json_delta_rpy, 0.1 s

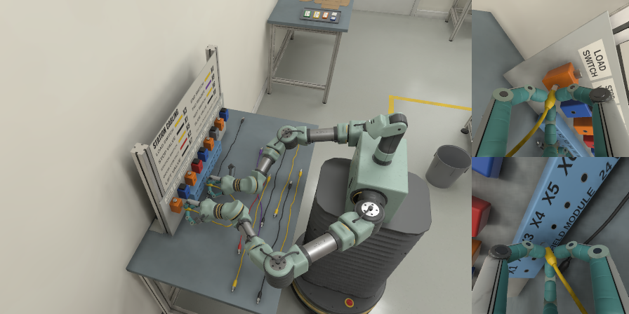R 723 74 49, 94 0 -35, -35 0 -94, 15, tips 0 -17 133, 13 7 133, -13 7 133. L 723 295 164, 94 -1 -34, 34 0 94, 15, tips 0 17 133, 12 -7 133, -14 -8 133. Base. Camera 265 911 1299, 23 -62 -75, -95 -31 -3

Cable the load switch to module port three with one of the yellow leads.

{"right": {"grip": 0.00, "thumb": {"thumb_x": 0.0, "thumb_y": 4.7, "thumb_z": -2.9}, "index": {"index_x": -6.4, "index_y": -4.1, "index_z": -5.0}, "middle": {"middle_x": 3.8, "middle_y": -2.0, "middle_z": -4.4}}, "left": {"grip": 0.00, "thumb": {"thumb_x": 0.0, "thumb_y": -3.4, "thumb_z": -2.9}, "index": {"index_x": -1.1, "index_y": 0.5, "index_z": -2.6}, "middle": {"middle_x": 5.4, "middle_y": 3.3, "middle_z": -2.8}}}
